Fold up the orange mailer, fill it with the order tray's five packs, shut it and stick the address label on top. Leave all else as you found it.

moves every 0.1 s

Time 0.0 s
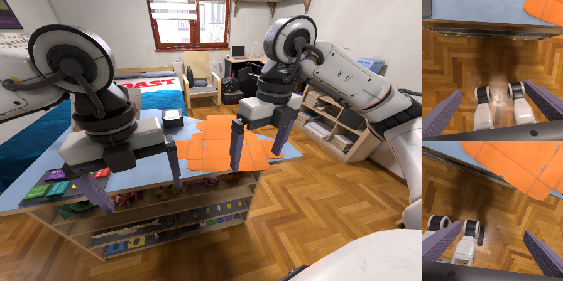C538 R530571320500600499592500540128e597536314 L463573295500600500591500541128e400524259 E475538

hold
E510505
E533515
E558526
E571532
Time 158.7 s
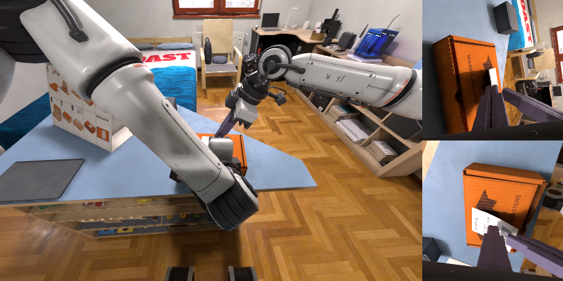C546 R503588336458590506492503400000e594530293 L500588327491553585504415553000e457499291 E500546

R483520503 L501515495e503518508
R494523501500500500500 L500512497
R499520500 L500507498
R499514500 L500502499500500500514
R499509500 L500499500500500500509
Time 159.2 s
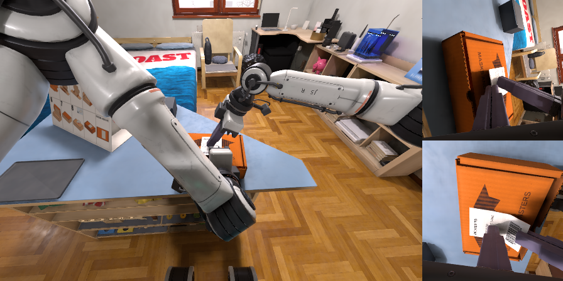C546 R498597337458591505492502400000e590534295 L500593326491553584504415553000e459505294 E500546

R500510501 L501498500500500500516
L500497499
L501496497500500499510
L500497495
R500508501500500499522 L501498490500500500506
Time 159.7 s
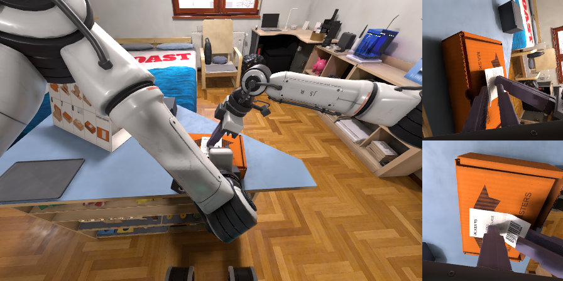C546 R498597337458590505492502400000e590535296 L500592325491553585503415553018e459504294 E500546

R500508504 L502497482
R500507508500500500540 L501495477499500500500
R501507512500500500540 L494495483493502496500
R502507515500500500540 L486494492487504492505
R502507513499500499540 L482493495484505489500
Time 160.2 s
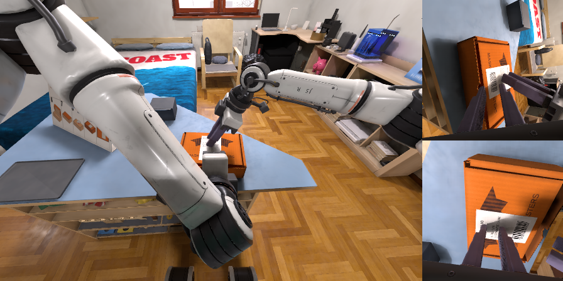C546 R498597341457590506492503400024e588535297 L499590316495559581501419559028e450501294 E500546

R501507512499500499540 L482493493484506489503
R501507514500500499538 L481493495484506490500
R502507513 L479494500483506490504
R502507507 L476495506483505490500
R502505506 L473496512484505490505e424513466
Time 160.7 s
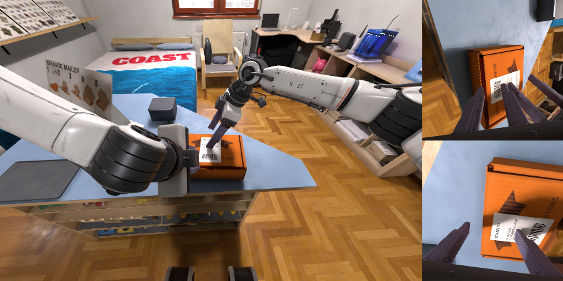C546 R498597348457590503492500400092e584536298 L486586315519581555494445583034e406500286 E500546

R501495503 L471496518484506489500e433518461
R503484502 L468497521484506489506
R511477496503500500503 L466497523484505489500
R523480489503501501496 L466497523485506490505
R534487484502501503500 L466498523485506490500
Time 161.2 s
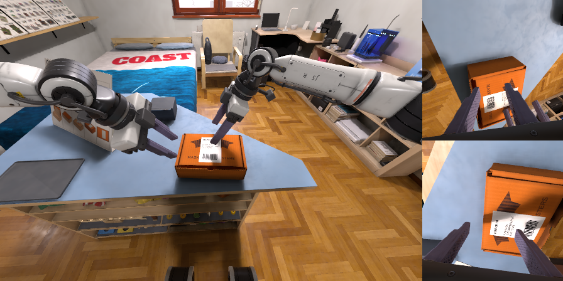C546 R504590346457590507491504400092e590532295 L469583326541587526495473596050e378512269 E500546

R540492481502501503493 L468498521485506491500
R541494479502501503500 L481498512491504494500
R540495478502501503500 L495499504
R540495477502501503500e539500466
R540494478501501502495e536497463
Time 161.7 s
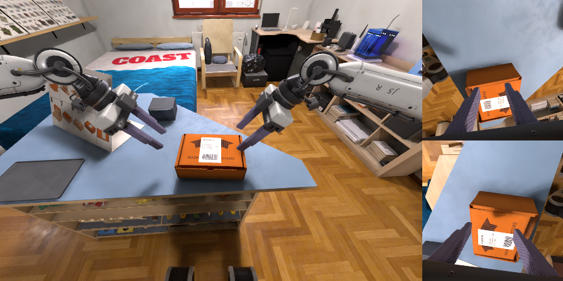C546 R525587335452587513488509401085e614534279 L460583332551585511498488599050e376519268 E500546

R540494479501501502500
R538496481501501502500
R523497489501500502500 L500499500
R507499496
hold
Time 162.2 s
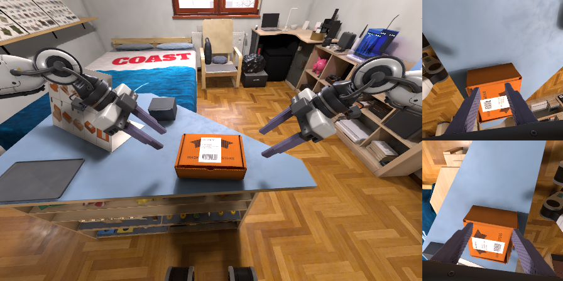C546 R540584327449585516487511401080e626533263 L460583332550586512498487599050e376518268 E500546

hold
hold
hold
hold
hold
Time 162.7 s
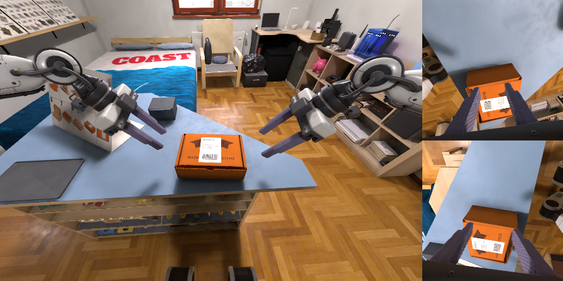C546 R540584327450585516487510401080e626533264 L460583332550586512498487599050e376518268 E500546

hold
hold
hold
hold
hold
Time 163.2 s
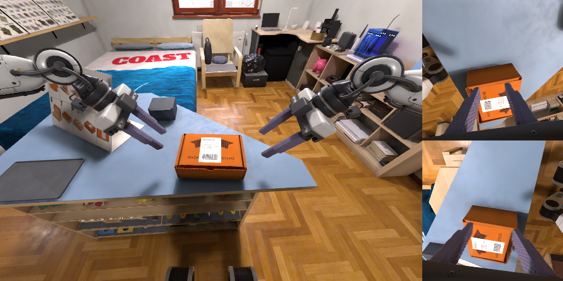C546 R540584327450585516487510401080e626533264 L460583332550586512498487599050e376518268 E500546

done
